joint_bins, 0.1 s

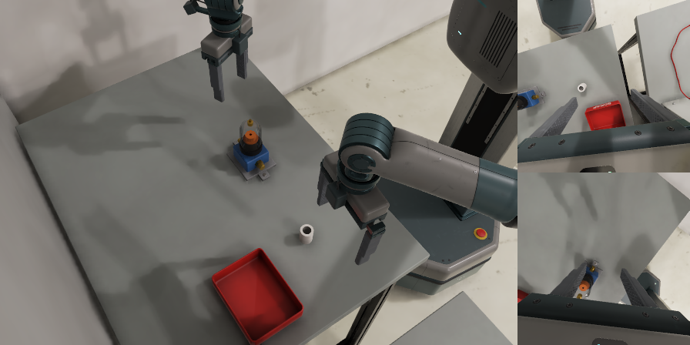R joints 101 29 -93 76 -81 94 -72, 711 -189 176, 0 1 -100, -87 -50 0, 82. L joints 101 38 -87 81 -83 101 -137, 687 278 213, 0 0 -100, 0 100 0, 128. Torso joints 682. Camera 1019 607 1041, -24 -51 -82, -90 44 0

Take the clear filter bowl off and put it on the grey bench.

128 119 128 123 129 129 133 164 128 128 128 128 128 128 128 255 128
